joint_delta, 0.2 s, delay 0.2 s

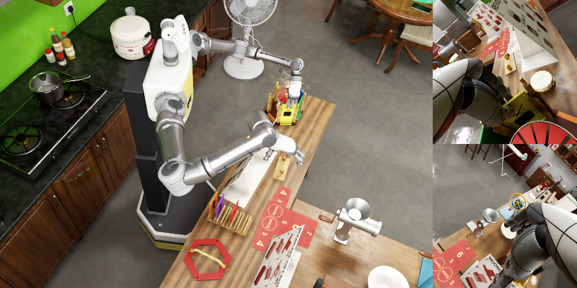R joints 70 96 -41 101 -88 79 -153, 559 -401 643, 0 0 -100, 100 0 0, 104, tips 9 -10 133, 25 112 135, 6 113 135, -11 113 131. L joints 37 45 -30 73 95 -78 -75, 644 320 173, 0 -8 -100, -2 100 -8, 4, tips 17 -39 134, 26 -60 136, 8 -58 136, -11 -47 60. Torso joints 932. Base. Camera 408 -1304 1898, -7 60 -80, 99 13 1

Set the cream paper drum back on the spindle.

Rt500500500i500500500m500500500 L500500500500500500500511t499504500i500494500m500492500r500503508 B500500500
